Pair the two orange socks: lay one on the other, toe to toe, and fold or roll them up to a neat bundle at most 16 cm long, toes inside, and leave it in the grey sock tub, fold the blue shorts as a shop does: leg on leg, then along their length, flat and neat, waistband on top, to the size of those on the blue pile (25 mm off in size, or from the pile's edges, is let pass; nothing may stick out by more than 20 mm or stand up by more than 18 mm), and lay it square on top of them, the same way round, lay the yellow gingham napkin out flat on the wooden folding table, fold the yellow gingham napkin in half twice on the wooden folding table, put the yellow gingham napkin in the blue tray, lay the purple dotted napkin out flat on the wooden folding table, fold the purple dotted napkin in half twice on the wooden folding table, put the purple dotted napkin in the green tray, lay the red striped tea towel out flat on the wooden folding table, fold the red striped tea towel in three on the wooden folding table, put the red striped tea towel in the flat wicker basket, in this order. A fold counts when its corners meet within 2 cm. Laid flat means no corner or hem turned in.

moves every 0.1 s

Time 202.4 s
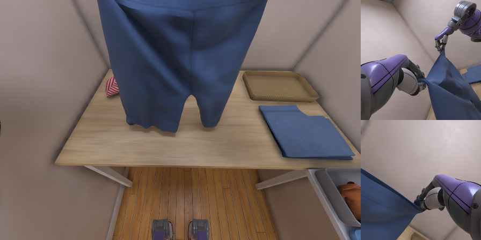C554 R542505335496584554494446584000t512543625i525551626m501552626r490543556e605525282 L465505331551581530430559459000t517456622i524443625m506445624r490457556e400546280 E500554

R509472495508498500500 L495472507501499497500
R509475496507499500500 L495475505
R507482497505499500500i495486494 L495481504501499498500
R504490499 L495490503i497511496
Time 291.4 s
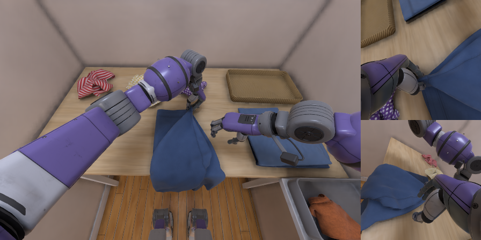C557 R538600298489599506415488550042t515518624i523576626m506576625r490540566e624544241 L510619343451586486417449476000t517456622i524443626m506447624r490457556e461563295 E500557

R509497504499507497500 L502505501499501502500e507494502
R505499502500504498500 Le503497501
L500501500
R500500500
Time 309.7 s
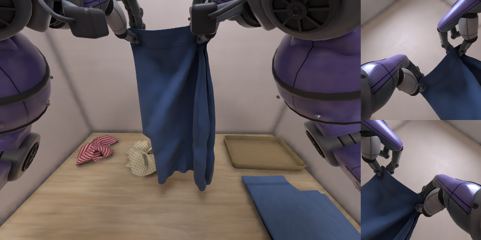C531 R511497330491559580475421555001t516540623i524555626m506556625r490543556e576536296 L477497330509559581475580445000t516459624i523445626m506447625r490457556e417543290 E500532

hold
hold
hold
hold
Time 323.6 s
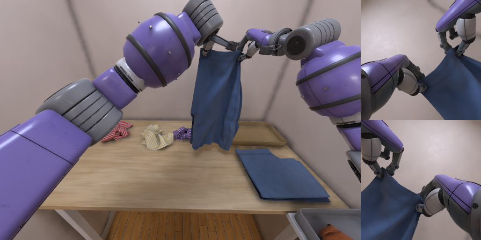C531 R556513385481567572486425565001t516540623i524555626m506556625r490543556e594548285 L523509384499569572465567435000t516460624i524446626m506447625r490457556e459527299 E500532

R489518496496500500500 L488518498496500500500
R483516495496501500500 L483516497496501500500
R480511494496501500500 L480511495496501500500t501479491
R478512494496501500500 L479512495496501500500
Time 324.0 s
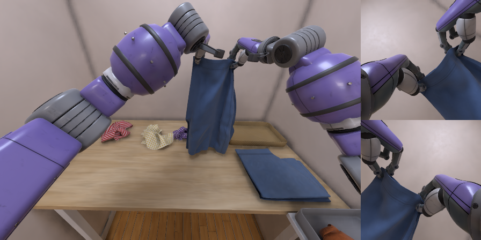C531 R549519383482571568487430570001t516540623i524555626m506556625r490543556e593550285 L516515383500573568464563432000t516460624i524446626m506447625r490457556e451531300 E500532

R479513493496501500500 L479512495496501500500
R479513492496502500500 L479513495496502500500
R479512492497502500500 L479512494496502500500
R479511490496501500500 L479512493496501500500
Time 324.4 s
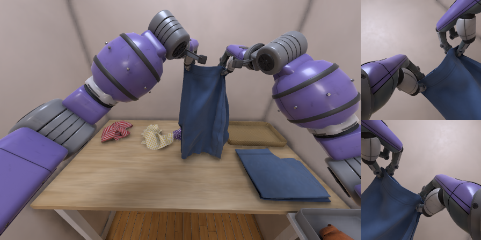C531 R540525379484574565489433574001t516540623i524555626m506556625r490543556e590553287 L507520380501577564462560429000t516460624i524446626m506447625r490457556e442536299 E500532

R480511488496501500500 L480511491495501500500
R480509487496502500500 L481510490495502500500
R481509487495502499500 L480509489496502500500
R480508486495501499500 L480509489496501500500
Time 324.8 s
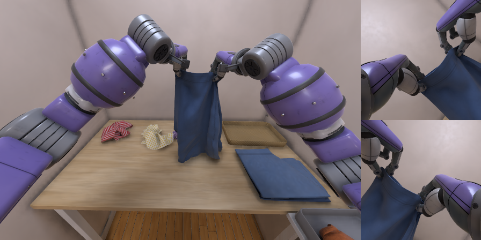C531 R531529374486578560490438578001t516539623i524555626m506556625r490543556e586555288 L498525375503581559461555427000t516460624i524446626m506447624r490457556e434540297 E500532

R480508486496501499500 L481509489495501499500
R480509486495502500500 L480510489495502499500
R480509487495502500500 L480510489495502500500
R480508487496501499500 L480509489495501500500
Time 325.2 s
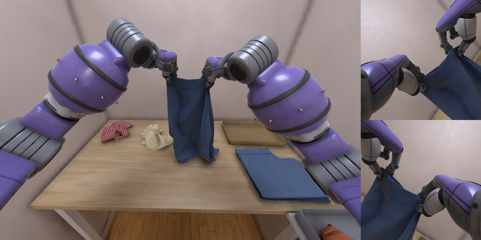C531 R523533367487582555492443582001t515539623i524555626m506556625r490543556e581556290 L490530370505584553460551424000t516460624i524446626m506447624r490457556e425543294 E500532

R481508487496501499500e491497505 L482508489496501500500
R485507489496501499500 L485507490496502500500
R489504492497501500500 L489505493
R495502496 L494503497
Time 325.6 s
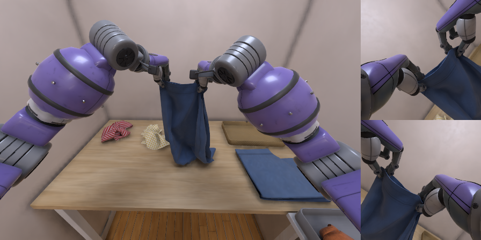C531 R517536363488585552493447585001t515539623i524555626m506556625r490543556e578555292 L484532367506587550458547422000t516460624i524446626m506447624r490457556e419545291 E500532

R498501499 L499501499499500500500
hold
hold
hold
hold
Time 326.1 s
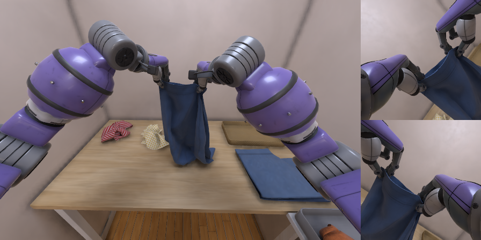C531 R517536363488585552493447585001t515539623i524555626m506556625r490543556e578555292 L484533366506587549458547422000t516460624i524446626m506447624r490457556e419545291 E500532

hold
R500500500
hold
R500500500
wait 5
R496501496499500500500 L496501497499500500500
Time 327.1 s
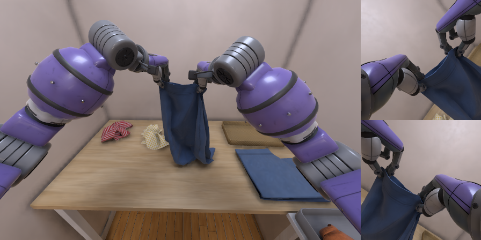C531 R517536363488585552493448585001t515539623i524555626m506556625r490543556e578555292 L484533366506587549458547422000t516460624i524446626m506447624r490457556e419545291 E500532

R492502492497501500500 L491502494498501500500
R487503488496502500500 L486504490497501500500
R484504485496502500500 L483505488495502500500
R482505483495502500500 L482506486495502500500
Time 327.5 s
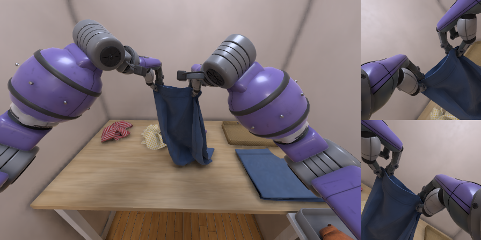C531 R511538357489588547495452588001t515539623i524555626m506555625r490543556e574555294 L478535362507589544457543421000t516460624i524446626m506447624r490457556e414546289 E500532

R482504483495502500500 L483505486495502500500
R481504483495502500500 L483505486495502500500
R482505483495502499500 L483505486495502500500
R482505483495502500500 L483506485495502500500
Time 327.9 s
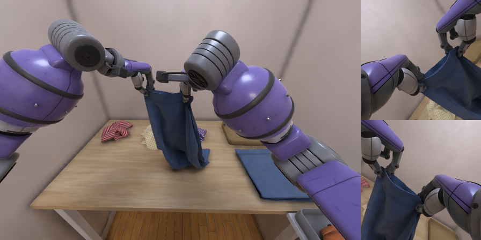C531 R503540350491591541497459591001t515539623i524555626m506555624r490543556e567554296 L471537355508592538454537419000t516460624i524446626m506447624r490457556e408547284 E500532

R482505483495502500500 L482505486495502500500
R482505484495502500500 L482505486494502500500
R482505484495502500500e487491504 L482506486494502500500
R483506484495501500500e493486504 L483507487495502500500
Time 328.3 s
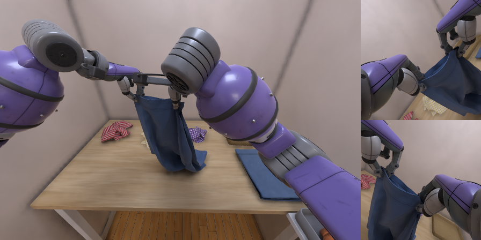C531 R496543343492593535500465594001t515539623i524555626m506555624r490543556e560553298 L463540349510595530452531418000t516460624i524446626m506447624r490457556e402548279 E500532

R483507483495501500500e494486504 L483508486495501501500
R484509484495501500500e493489503 L484510485495501501500
R484509484495501500500e493489503 L484511485495501500500
R483510484495500500500e492489503 L484512485495501500500
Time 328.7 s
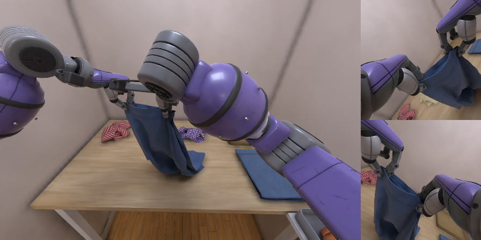C531 R489547335492596528501472596001t515539623i524555625m506555624r490543556e557548299 L457545342510597523451525417000t516460624i524446626m506448624r490457556e396549273 E500532

R484510484495500500500e492490503 L484512486495501500500
R485510484495501501500e492490502 L485511485495501500500m500509495
R484510484495501501500e491489501 L485511485495500500500
R484510485495500500500e490489501 L484511486495500501500
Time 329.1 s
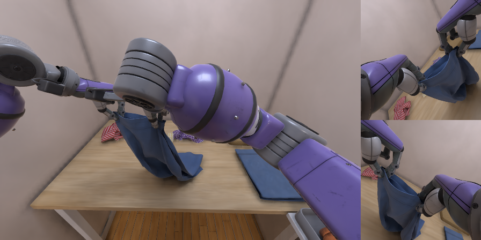C531 R482552328492597522502478598001t515539623i524554625m506555624r490543556e553544300 L450550336509598517450519416000t517460624i524446626m507448624r490457556e390550266 E500532

R485510486495500500500e490490501 L484511487495501501500
R487509488496501500500e491492501 L487510489496501500500
R491505491497501501500e494494501 L491506492497500500500
R496503495 L496503495
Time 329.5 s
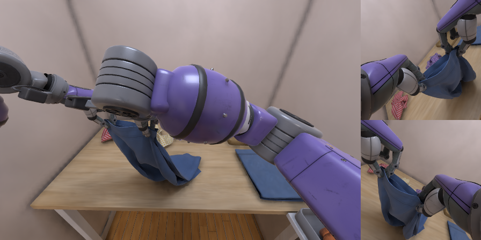C531 R477555323492598517504484599001t515539623i524554625m506555624r490543556e550540300 L445553331509599512449515415000t517460624i525447626m508448624r490457556e386550260 E500532

hold
hold
R500499500
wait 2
L500500500
E500503
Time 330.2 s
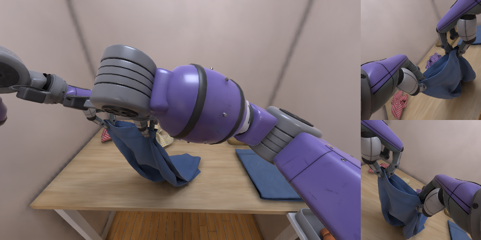C531 R477555323491598516503484599001t515539623i524554625m506555624r490543556e550540300 L445553331509599511449514415000t517460624i525447626m508448624r490457556e386550259 E500532

E500518
E500541
E500557
E500553
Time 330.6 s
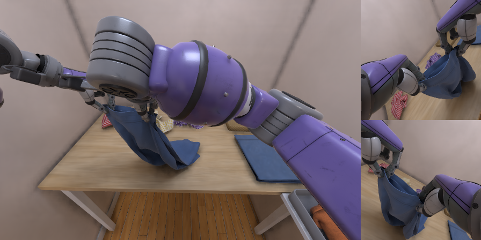C539 R477552324492598516503484599001t515539623i524554625m506555624r490543556e550537301 L445550332509599511449514415000t517460624i525447626m508448624r490457556e386547261 E500539

hold
hold
hold
hold
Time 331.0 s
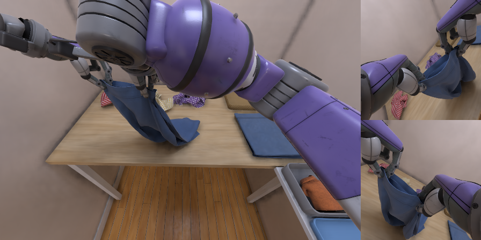C545 R477549326492598516503484599001t515539623i524554625m506555624r490543556e550534303 L445548334509599511449514415000t517460624i525447626m508448624r490457556e386544262 E500546

hold
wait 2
R507499502501498500500e511493500 L506498501501499500500
R514498504501497500500e523487499 L513496501501498500500
R524496508502496501500e536483497 L522495502502496501500
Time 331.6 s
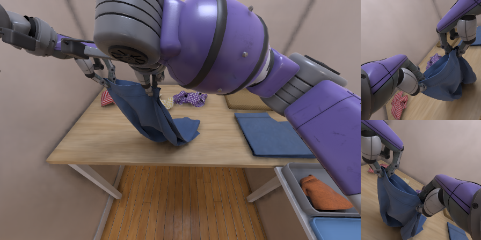C545 R481549327491598518501482598001t515539623i524554625m506555624r490543556e554532303 L449547334509599513451515414000t517460624i525447626m508448624r490457556e387545264 E500546

R530495510503495501500e544481494 L528493503503494501500
R532495511503494501500e547484490 L531494503503494501500
R532494511503494501500e544493488 L530492504504494502500
R532495511503494501500e541502486 L531492504504494502500
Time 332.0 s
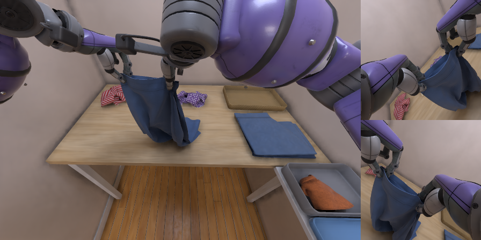C545 R494547332488597522492477597001t515539623i524554625m506555624r490543556e573525299 L461544336505598518459519411000t516460624i525447626m508448624r490457556e394544274 E500546

R532496511503494501500e539507485 L531494503503494501500
R532494511503494502500t502520492e537509483 L531492503504494501500
R533496511503494502500e535513482 L531494503503494501500
R532494511503494501500e533510480 L531493504504494501500
